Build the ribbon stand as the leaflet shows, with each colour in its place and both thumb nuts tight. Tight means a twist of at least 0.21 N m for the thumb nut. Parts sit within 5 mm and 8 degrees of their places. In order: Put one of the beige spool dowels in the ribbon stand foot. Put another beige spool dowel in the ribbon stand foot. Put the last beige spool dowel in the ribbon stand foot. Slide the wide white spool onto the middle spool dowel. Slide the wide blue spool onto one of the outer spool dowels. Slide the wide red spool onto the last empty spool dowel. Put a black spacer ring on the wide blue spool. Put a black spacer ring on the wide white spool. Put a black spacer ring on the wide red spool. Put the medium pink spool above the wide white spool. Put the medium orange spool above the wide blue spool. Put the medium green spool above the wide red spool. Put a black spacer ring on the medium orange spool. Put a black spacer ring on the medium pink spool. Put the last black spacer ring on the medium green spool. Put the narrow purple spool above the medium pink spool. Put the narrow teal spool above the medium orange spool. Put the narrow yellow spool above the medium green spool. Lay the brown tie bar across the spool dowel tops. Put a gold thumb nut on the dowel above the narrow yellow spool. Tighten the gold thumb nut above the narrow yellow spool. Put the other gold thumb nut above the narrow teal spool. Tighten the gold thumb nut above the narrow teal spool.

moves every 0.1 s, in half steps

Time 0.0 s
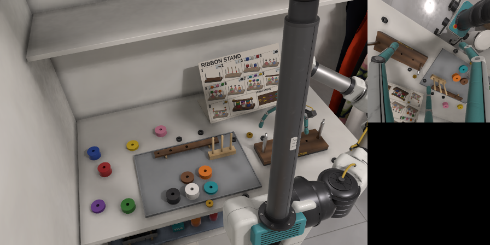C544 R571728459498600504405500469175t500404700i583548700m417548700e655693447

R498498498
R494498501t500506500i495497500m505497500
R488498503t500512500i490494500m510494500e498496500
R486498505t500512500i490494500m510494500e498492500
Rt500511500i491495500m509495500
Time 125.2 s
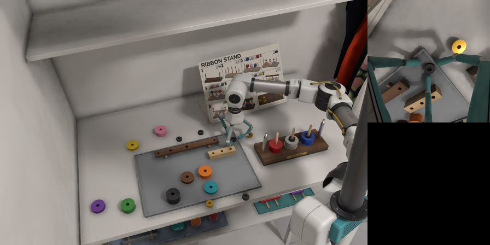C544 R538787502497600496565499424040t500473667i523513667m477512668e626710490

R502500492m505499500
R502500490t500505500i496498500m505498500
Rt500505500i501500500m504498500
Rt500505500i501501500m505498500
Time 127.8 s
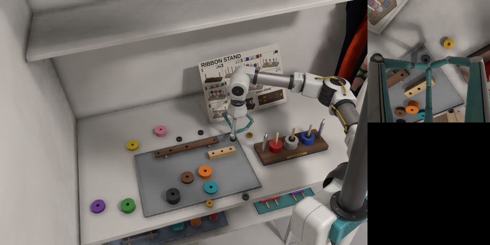C544 R541776500497600498568500427003t500493668i509505668m495503668e629705491

Rt500505500i496497500m503498500
R496506499500494500500i495498500
R494512500500484500500t500503499i495498500
R493512502500474500500t500502499i499500499
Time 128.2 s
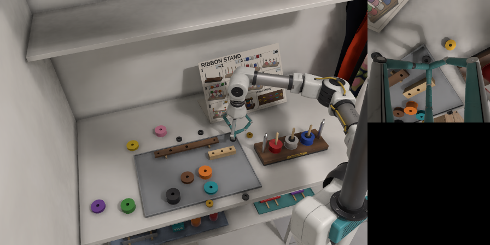C544 R540777501497600497572500431000t500495669i506504669m495503669e628705491

R495508503500466500500t500503498i498499498m503498498
R498500500502462500500t500497498i503501498m498501498
R499500498502462500500t500486499i511506500m488506499
R496508499500468498500t500484499i516509500m482510499
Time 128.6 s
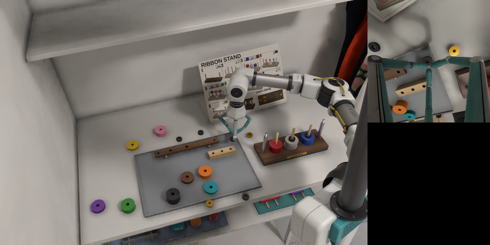C544 R541778501498600497585501447017t500485667i513508667m488507667e628705491

R493514502500476498500t500483500i513508500m485509500
R493518504500484500500i507504500
R493514502
R496508501m499500500
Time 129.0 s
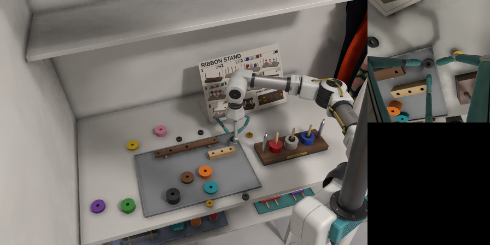C544 R541781502498600497589500455042t500472667i523513667m477514667e627707491

R496504501
hold
hold
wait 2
R495498497500514500500
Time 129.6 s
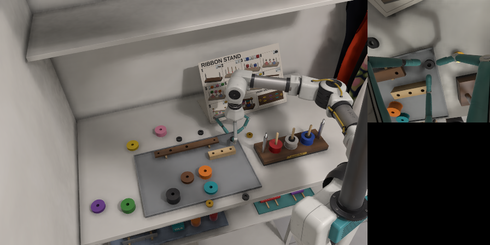C544 R540782503498600497589500455042t500472667i523513667m476514667e626707491

R491500496500528500500
R487500495500538500500
R486500497500542500500
R486498497500542500500
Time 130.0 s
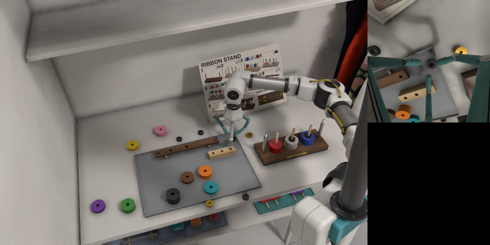C544 R537782502497600497580500440042t500472667i523513667m476514667e625707491

R486498497500544500500
R486500497500542500500
R484502496500542500500
R483510496500532500500
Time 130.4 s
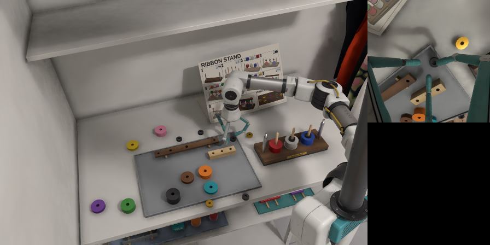C544 R534783502497600497563500422042t500472667i523513667m476514667e622708490

R481516495500522500500
R484518496500512500500
hold
R497504497
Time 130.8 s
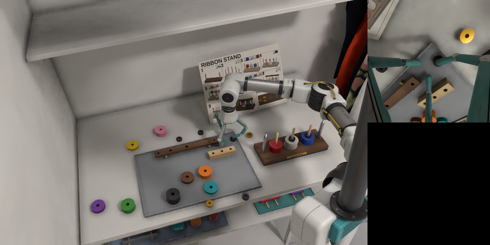C544 R531785502497600498554500416042t500472667i523513667m476514667e620710490

hold
hold
R499500498
R500502498
R500504498
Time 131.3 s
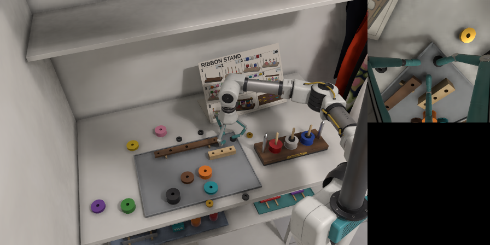C544 R531786502496600498554500416042t500472667i523513667m476514667e620710490

R500506498
R500506498
R499508498
R499496498
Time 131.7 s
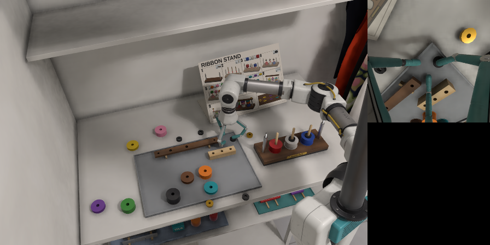C544 R531787502497600498554500416042t500472667i523513666m476514667e620710490

Ri501501502
Ri502501503
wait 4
R500500498
R496500493
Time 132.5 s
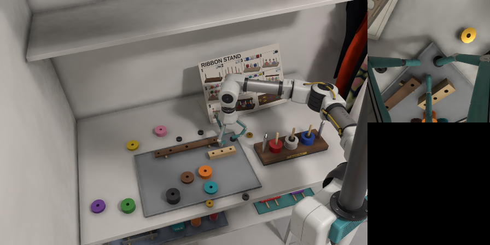C544 R531786502497600498555500416042t500472667i524513667m476514667e619710490

R486500482
R476500473i501501501
R469500467
R472500470
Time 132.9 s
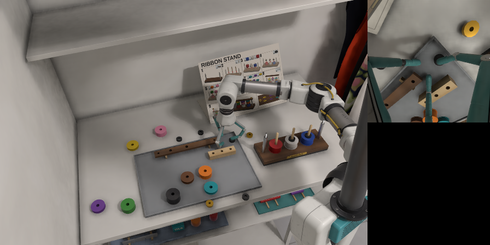C544 R528786499497600498555500416043t500472667i526513667m476514667e617710490

Ri499502501
R491500487i498502501
R496500493i498502502
hold
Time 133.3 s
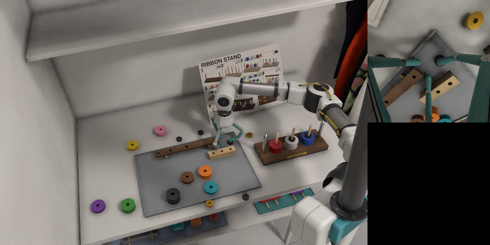C544 R526786497497600497554500416042t500472667i525514667m477512667e615710490

Rm498502501
Ri498501501
hold
R499496498m498503501
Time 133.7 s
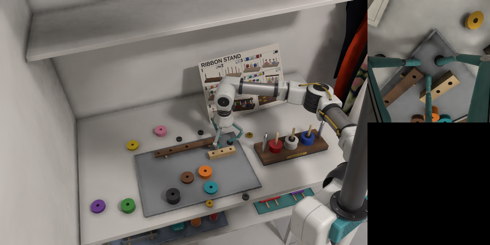C544 R526786497497600497554500416042t500472667i524514668m477512667e615710490

R499494496
R499488496
R501472494502506499500i499500500
R507458496502512499500i500499499
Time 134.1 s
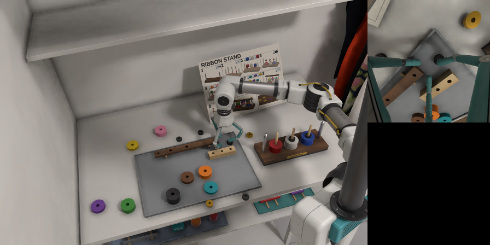C544 R526784497497600498553500415043t500472667i523515669m475515668e615710490

R509460496502524499500i501499499m500499500
R513472497500536500500i501499499
R511486497500544500500m501499500
R511492497500548500500
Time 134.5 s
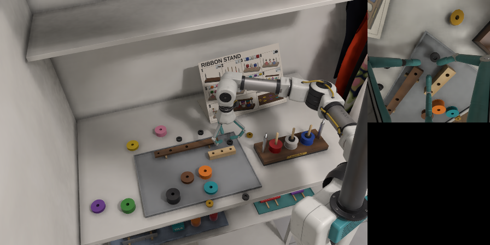C544 R527780497497600499539500408043t500472667i523514667m476514668e617708490

R511496497500548500500
R513498497500546500500
R519504499500538500500
R521510497500530500500
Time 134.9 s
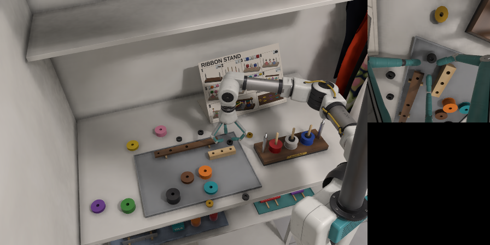C544 R528780497496600500513500401042t500472667i523514667m476514668e619708490

R517514496
R511512497
R505510497
hold
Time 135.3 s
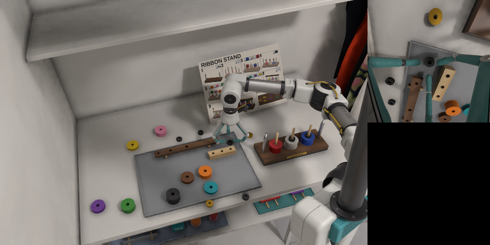C544 R530782498496600500506500400042t500472667i523514667m476514668e622709490

hold
R499500498
hold
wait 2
R505516497
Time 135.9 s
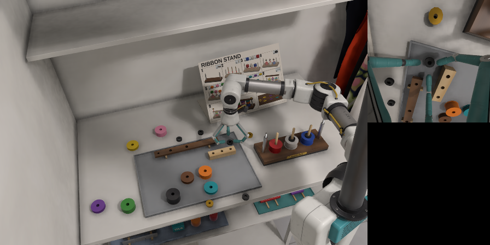C544 R530783498496600500506500400042t500472667i523514667m476514668e621710490

R509530498
R509534498
R505522497
hold
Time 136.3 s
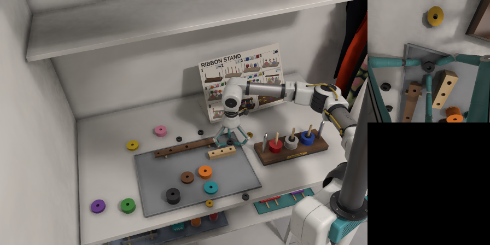C544 R531787498496600500506500400042t500472667i523514667m476514668e623712490

R499502496
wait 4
R499500498
Rt500501501
Rm500500499
hold
hold
Rt500503500i498498500m502498500
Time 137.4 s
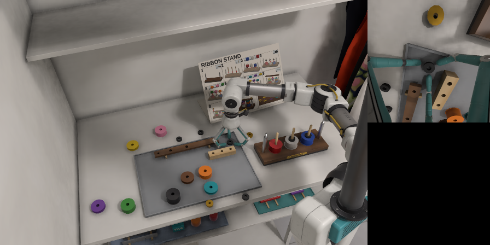C544 R531788498496600500506500400042t500473667i523514667m477514667e623712490

Rt500505500i496497500m504498501
Rm504498501
Rt500505500i496498500m504498500
Rt500505500i496498500m504497500
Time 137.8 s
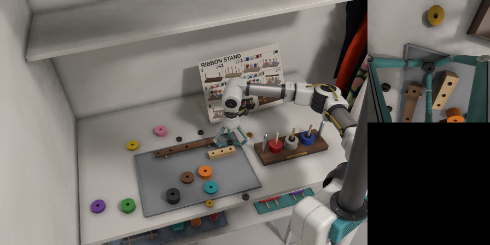C544 R531788498496600500506500400032t500478667i519511667m481511668e623712490

Rt500505500i496498500m504497500
Rt500505500i496498500m504497500
Rt500501500i499500500m501500500
Rt500502499i498499498m503499498
Rt500504497i495497496m506497496
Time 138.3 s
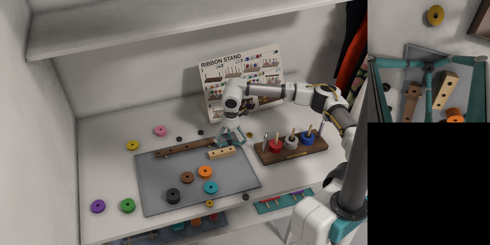C544 R531788498496600500506500400024t500481667i516509667m484509668e622712490

Rt500506497i492495496m508495496
Ri493496497
hold
hold
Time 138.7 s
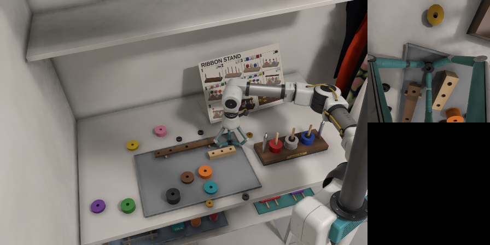C544 R531788498496600500506500400022t500482666i515509666m485509667e622712490

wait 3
R500492498
R500482498
R506454500
R514428501500498500500
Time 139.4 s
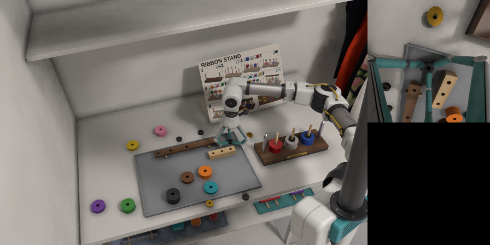C544 R531786498496600500506500400022t500482666i515509666m485509667e623711490

R534406511500492500500
R557398518500488500500
R579398516500486498500
R592404504500486500500
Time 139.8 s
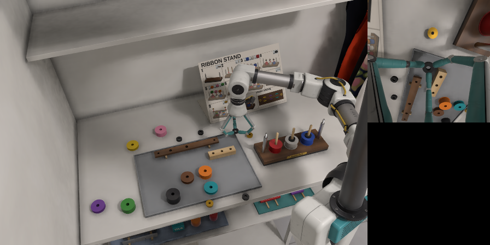C544 R539771500496600500511500401022t500482666i515509666m485509667e630704491

R596412479500486498500
R598420454500486498500
R591428432499484498500
R588436419499484498500e587476481
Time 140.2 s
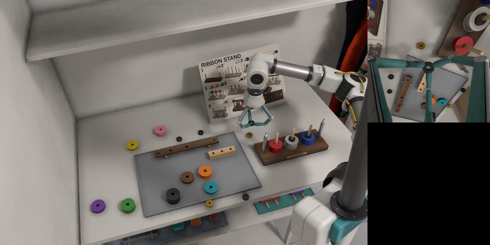C544 R555757495496600500519501402022t500482666i515509666m485509667e645699489

R584444410498484500500
R583454407498486500500
R572476419498490500500
R555496437499494498500
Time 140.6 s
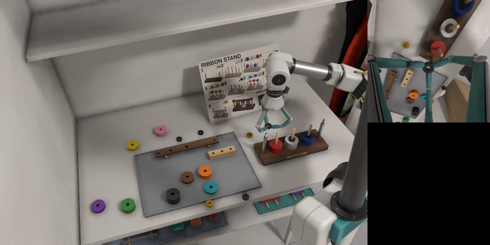C544 R570749481496600500527501404022t500482666i515509666m485509667e659696485

R533510461
R516514479499498498500
R504510491
R501506494
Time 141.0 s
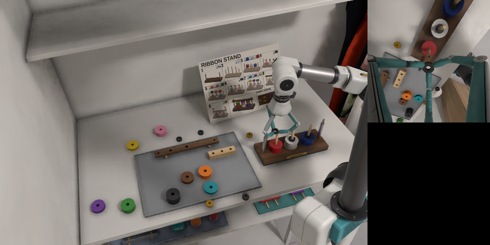C544 R574751476497600499529500404022t500482666i515509666m485509667e662697484

R499502496i495496498m506495496
hold
R499500498
hold
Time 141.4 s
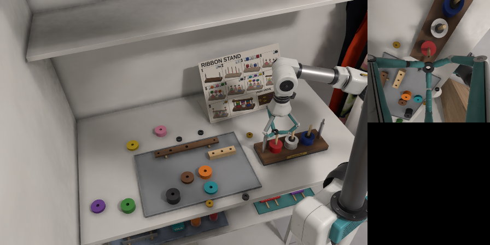C544 R574752476497600499529500404022t500482666i515509667m485509667e662697484

hold
hold
R507498504
R516498510
R521500516
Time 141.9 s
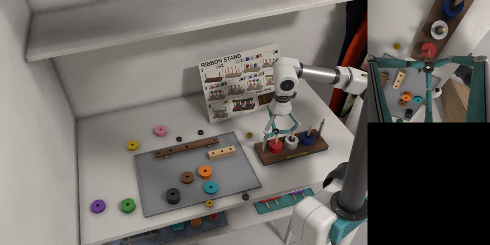C544 R575752477497600499529500404022t500482666i515509667m485509667e663698483

R519502513
R514508510
R509514504
R506518501
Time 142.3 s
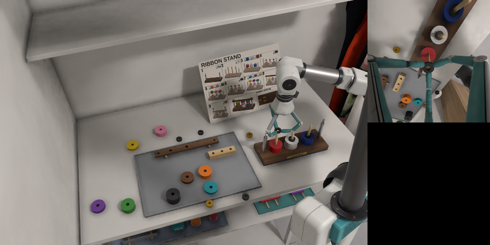C544 R578754479497600499529500404022t500482666i515509667m485509667e667698482

R502518499
R500518498
R499516498
hold
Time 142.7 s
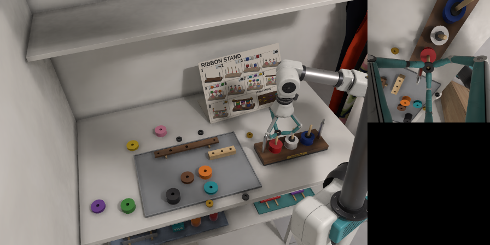C544 R578757479497600499529500404022t500482666i515509667m485509667e667699482

hold
hold
hold
R499516498
R498536500
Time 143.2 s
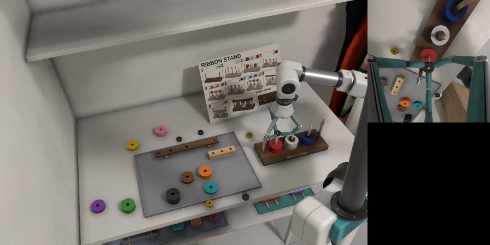C544 R578759479497600499529500404022t500482666i515509667m485509667e667700482

R498560500
R500572500
R500568500e512518493
R500556498t500504499i496497498m505496497
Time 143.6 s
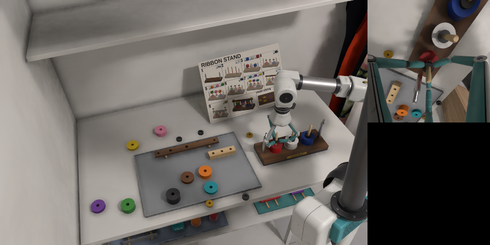C544 R578770480497600499529500404022t500482666i515509667m485509667e668704481

R499536498t500501499i498499499m502498499
R499520498t500499500i500501500m499500500
R499508498i501501500m499501500
Rt500499500i502501500m498501500
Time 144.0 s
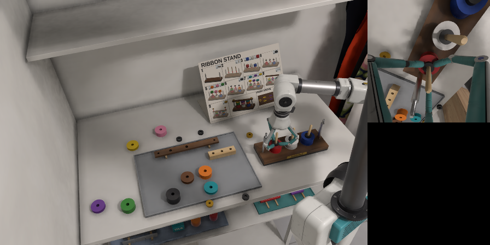C544 R578774480497600499529500404025t500481666i517510667m484509667e669704481

Rt500498500i502501500m498501500
Rt500494500i505503500m494503500
Rt500491501i505503500m494503500
Rt500492501m495503500
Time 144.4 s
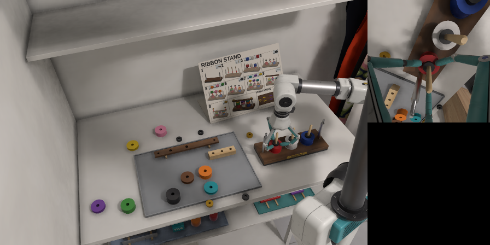C544 R578774480497600499529500404036t500475666i521512667m479512667e669705481

Rt500494501m496502500
R499496498t500496501m499501500
R499490498
R499466498t500502500i497498499m503498499
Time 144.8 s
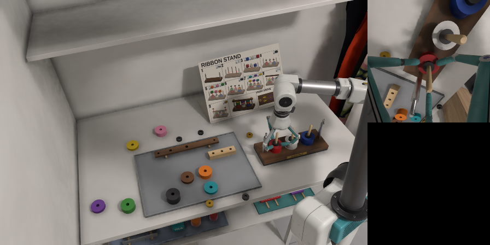C544 R578774480497600499529500404043t500470667i522513667m477514667e669704481

R499434498t500506498i494496498m506496498
R499400498t500501501i501501501m500500501
R499378496t500501501
R499374496
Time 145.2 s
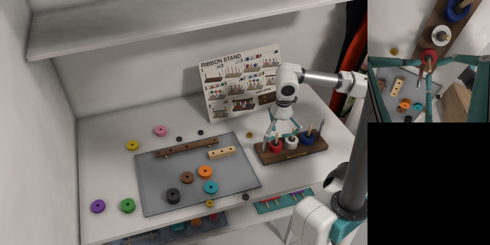C544 R578758480496600499529500404039t500473668i522513668m478513667e668701481

R499382496e488456505
R499414496e491468504
hold
hold
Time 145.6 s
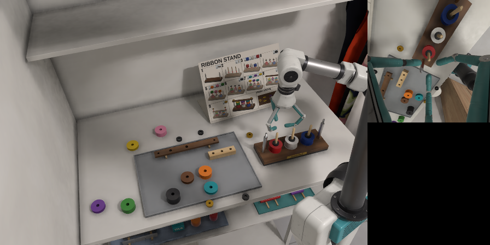C544 R578745479496600499529500404040t500474667i523513668m478513668e665695482

R500494498
hold
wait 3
Rt500494507i505502507m495503507
Rt500474523i521512523m479512523
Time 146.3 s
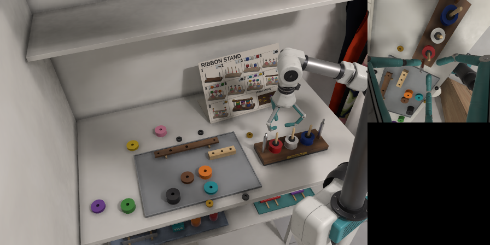C544 R578745480497600499529500404043t500472670i524514670m476514670e665695482

Rt500450530i542524530m458524530
Rt500445520i544525521m456525521
Rt500468507i534519507m466520507
hold
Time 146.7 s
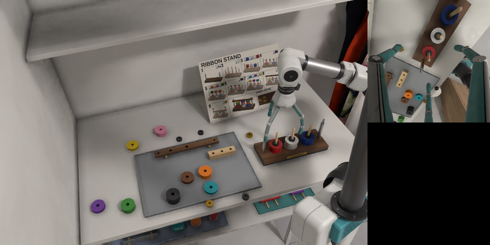C544 R578745480497600499529500404165t500410700i577544700m424544700e665695482

Rt500494499i507504499m493504499
hold
Rt500501500i499500500m501499500
R509490515t500510500i494497500m507496500
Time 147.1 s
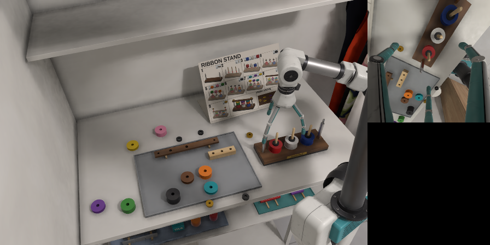C544 R578745480497600499529500404175t500406699i583548700m417548699e665695482

R523484539t500513500i489494500m511494500
R538474563t500511500i490494500m510494500
R547468578t500512500i490495500m510494500
R546468573t500512500i490494500m510494500
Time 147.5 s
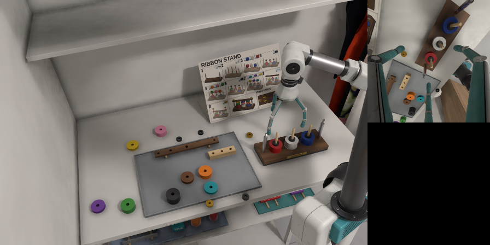C544 R583742488497600499529500404145t500423700i569540700m431540700e669694481

R540472562t500512500i490494500m510494500
R527480540500500500500t500512500i490494500m510494500
Rt500512500i490494500m510494500
Rt500512500i490494500m510494500
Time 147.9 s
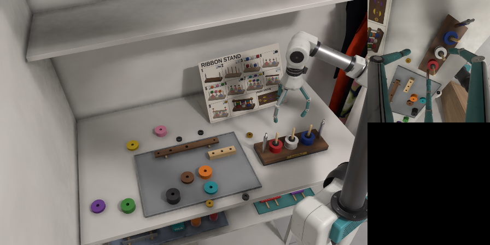C544 R589738497496600498529499404113t500440699i556532700m445532700e671694479

Rt500512500i490494500m510494500
Rt500512500i490494500m510494500
Rt500505500i490494500m510494500
Rt500504500i496498500m504498500
